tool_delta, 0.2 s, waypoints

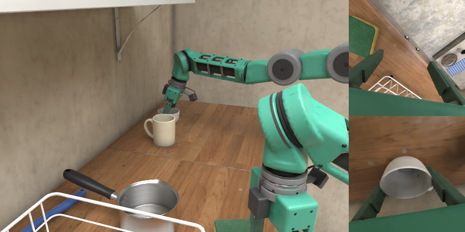R -32 449 1180, -30 95 8, -26 0 -97, 86. L 159 397 399, 0 100 0, 21 0 -98, 104. Base. Camera 483, 0 35 94, 100 0 0

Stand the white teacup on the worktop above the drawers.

R499500499500500500494 L500500500 B500500500
